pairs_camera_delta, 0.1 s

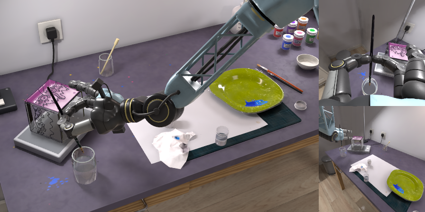R -246 27 1176, -93 8 36, 24 -62 75, 0, tips 0 -14 157, 30 101 174, 0 9 160, -30 101 173. Camera 1000, 3 -77 -64

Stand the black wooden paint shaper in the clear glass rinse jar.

position x=+1 y=+9 z=+8 rotation rx=-0.5 ry=+0.7 rz=-0.8 thumb thumb_x=+0 thumb_y=+2 thumb_z=-1 middle middle_x=+0 middle_y=-4 middle_z=-2 ring ring_x=+0 ring_y=+0 ring_z=+0
